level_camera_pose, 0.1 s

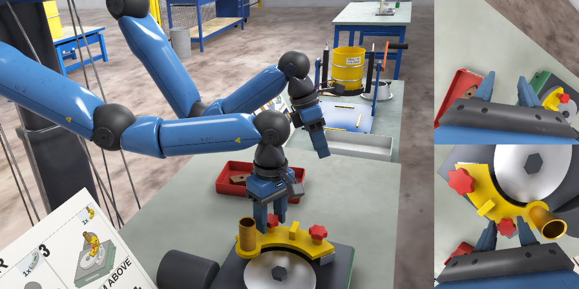R 80 536 661, -1 100 0, -81 0 -58, 44. L 234 469 856, 31 94 -14, -4 -13 -99, 50. Base. Camera 657, -3 46 89, 100 7 0
R520634415499600500419500442044 L559617464531594486496487401050 B500500500

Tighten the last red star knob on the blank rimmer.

R520634415499600500439500421022
